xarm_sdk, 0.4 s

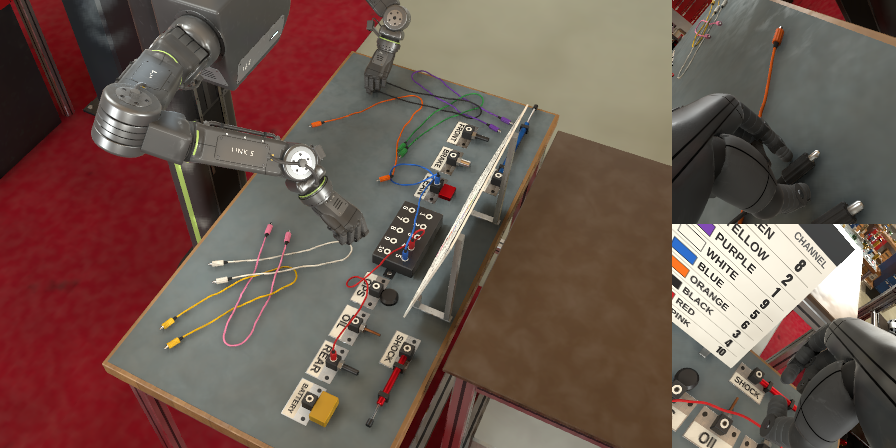R 491 -314 259, 0 0 -100, 100 0 0, 5, tips 15 26 91, 15 52 92, 5 37 62, -8 34 56, -18 32 50. L 234 353 12, 0 0 -100, 8 100 0, 13, tips 13 -22 104, 13 -57 105, 5 -37 62, -9 -34 55, -18 -32 50. Base. Camera 902 -1080 1381, -31 54 -78, 89 46 -3
right.set_servo_cartesian([490.5, -313.8, 259.1, -179.9, -0.1, 90.0])
right.set_gripper_position(57)
right.move_thumb(14.7, 26.3, 90.5)
right.move_index(15.0, 52.2, 91.7)
right.move_middle(5.3, 36.5, 62.3)
right.move_ring(-8.2, 33.8, 55.7)
right.move_little(-18.1, 32.4, 49.7)
left.set_servo_cartesian([233.5, 353.0, 12.4, -179.9, -0.3, 175.6])
left.set_gripper_position(133)
left.move_thumb(12.6, -21.6, 104.4)
left.move_index(12.7, -56.8, 105.4)
left.move_middle(5.0, -36.7, 62.2)
left.move_ring(-8.6, -33.8, 55.3)
left.move_little(-18.1, -32.4, 50.5)
base.move(0.0, 0.0, 0.0)

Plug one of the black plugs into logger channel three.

right.set_servo_cartesian([490.5, -313.6, 259.2, -179.9, -0.1, 90.0])
right.set_gripper_position(53)
right.move_thumb(14.8, 26.4, 90.5)
right.move_index(14.9, 52.7, 91.4)
right.move_middle(4.6, 36.5, 62.1)
right.move_ring(-8.8, 33.8, 55.3)
right.move_little(-17.9, 32.4, 49.7)
left.set_servo_cartesian([233.2, 353.3, 11.3, -180.0, -0.3, 175.6])
left.set_gripper_position(29)
left.move_thumb(12.7, -28.2, 104.4)
left.move_index(13.5, -48.3, 105.4)
left.move_middle(5.0, -36.6, 62.9)
left.move_little(-17.9, -32.4, 50.6)
base.move(-0.1, 0.1, 0.0)
